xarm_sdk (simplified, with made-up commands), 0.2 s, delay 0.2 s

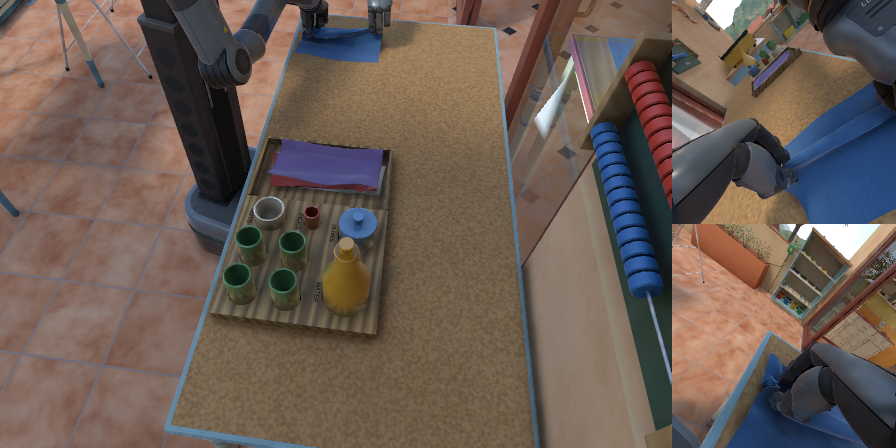R 172 216 21, -1 2 -100, -13 99 2, 0, tips 23 39 123, 24 55 124, 6 51 120, -13 40 67. L 357 258 54, 7 3 -100, -31 95 1, 0, tips 23 -39 123, 24 -54 123, 6 -49 120, -13 -40 67. Base. Camera 736 -952 836, -22 54 -81, 92 39 0
right.set_servo_cartesian([172.1, 216.5, 21.0, 178.6, -0.3, -172.5])
right.set_gripper_position(0)
right.move_thumb(23.2, 38.6, 123.2)
right.move_index(24.3, 55.4, 124.1)
right.move_middle(5.6, 50.9, 120.2)
right.move_ring(-13.1, 40.1, 67.0)
left.set_servo_cartesian([356.9, 258.1, 54.5, 179.6, 4.6, -161.8])
left.set_gripper_position(0)
left.move_thumb(22.5, -38.9, 123.4)
left.move_index(24.2, -54.5, 123.4)
left.move_middle(5.6, -49.2, 119.7)
left.move_ring(-13.1, -40.5, 66.7)
base.move(0.0, 0.0, 0.0)

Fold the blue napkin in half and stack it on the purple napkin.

right.set_servo_cartesian([174.3, 214.3, 45.5, 179.4, -2.0, -171.3])
right.move_thumb(23.9, 43.0, 121.8)
right.move_index(23.4, 50.6, 122.4)
right.move_middle(5.6, 49.4, 119.5)
right.move_ring(-13.1, 40.1, 67.1)
left.set_servo_cartesian([358.1, 257.9, 67.6, 179.6, 4.9, -162.1])
left.move_thumb(23.1, -43.7, 121.9)
left.move_index(24.2, -49.5, 121.6)
left.move_middle(5.6, -49.0, 119.9)
left.move_ring(-13.1, -40.4, 67.3)
